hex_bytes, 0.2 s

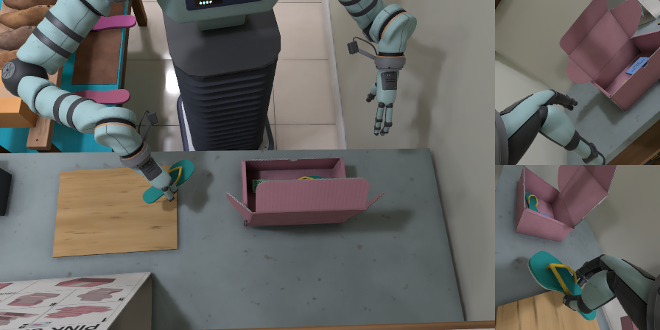R -161 878 263, -1 100 0, 66 1 -75, 25, tips 12 21 104, 18 59 105, 3 59 105. L 334 820 427, 2 98 -20, -6 21 98, 81, tips 13 11 103, 18 -89 104, 4 -90 105. Base. Camera 981, 3 94 34, 100 -4 0

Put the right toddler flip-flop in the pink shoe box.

94186F7C580D7F4A6DE03800800800800800800800800800800800800800800800000800800800800800800800800800800800800
